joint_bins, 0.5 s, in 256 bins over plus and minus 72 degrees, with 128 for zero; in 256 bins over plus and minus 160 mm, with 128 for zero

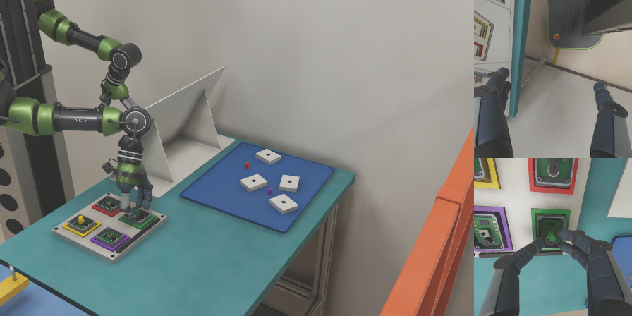R joints -20 -16 102 -30 -100 -63, 337 -168 911, 4 12 -99, 13 98 13, 21, tips 0 -20 146, 12 18 147, -12 18 146. L joints -4 -49 124 0 -108 -1, 99 220 945, 12 -1 -99, -99 9 -12, 126, tips 0 75 145, 12 -74 147, -12 -74 147. Torso joints 832. Base. Camera 872 -1138 1695, -23 83 -50, 96 27 1

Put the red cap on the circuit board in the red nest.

144 145 125 124 123 107 41 128 128 128 128 128 128 128 128 128 128 128 128 128 128 128 255 128 128 128 128 128 128 128 128 128 128 128 128 128
